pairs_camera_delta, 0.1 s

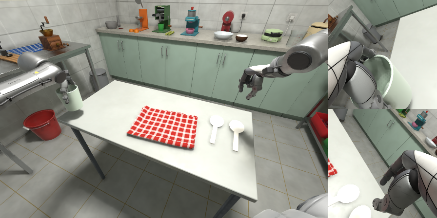R 332 -66 576, -1 72 69, -16 -69 71, 18, tips 15 27 134, 17 75 135, 7 47 80, -11 43 71. L -482 -74 733, 0 77 63, 23 62 -75, 98, tips 9 7 133, 26 -112 135, 6 -102 136, -12 -102 131. Head -21 39. Camera 535, 0 -77 -63

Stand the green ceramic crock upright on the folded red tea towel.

R: position x=+0 y=+0 z=+0 grip=+1 thumb thumb_x=+0 thumb_y=+0 thumb_z=+0 index index_x=+0 index_y=+0 index_z=+0 middle middle_x=+0 middle_y=+0 middle_z=+0 ring ring_x=+0 ring_y=+0 ring_z=-1 | L: position x=-1 y=-4 z=-3 rotation rx=+0.0 ry=+0.0 rz=+0.1 grip=-15 thumb thumb_x=-2 thumb_y=-25 thumb_z=+3 index index_x=-2 index_y=+17 index_z=+4 middle middle_x=+0 middle_y=+13 middle_z=-1 ring ring_x=+0 ring_y=+0 ring_z=+0
